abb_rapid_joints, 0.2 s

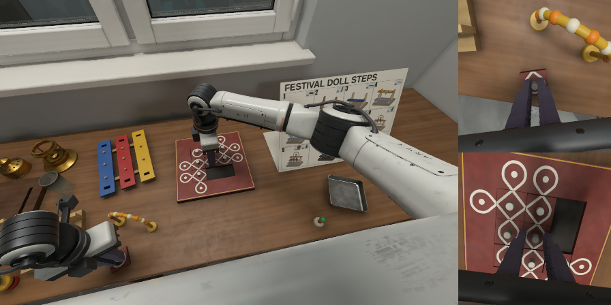R joints 65 8 -79 65 -115 86 -33, 512 -24 32, 0 0 -100, -100 1 0, 32. L joints 71 70 -111 136 -124 69 -88, 256 265 25, -1 0 -100, 31 -95 0, 11. Torso joints 364. Base. Head -11 54. Camera 141 -14 583, 57 -11 -81, -20 -98 0
T_ROB_R: MoveAbsJ [64.9,7.6,-79.2,65.2,-115.2,85.9,-33.4], vmax, fine, tool0;
T_ROB_R: g_MoveTo 32.2;
T_ROB_L: MoveAbsJ [70.6,70.0,-110.8,136.0,-124.2,69.5,-88.1], vmax, fine, tool0;
T_ROB_L: g_MoveTo 11.1;
Set_torso [364.4];
Set_base [0.0,0.0,0.0];
Set_head [-11.4,54.4];

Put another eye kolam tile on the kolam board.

T_ROB_R: MoveAbsJ [66.2,8.2,-78.6,67.0,-114.3,87.6,-32.6], vmax, fine, tool0;
T_ROB_L: g_MoveTo 8.1;
Set_base [-0.1,0.0,0.0];
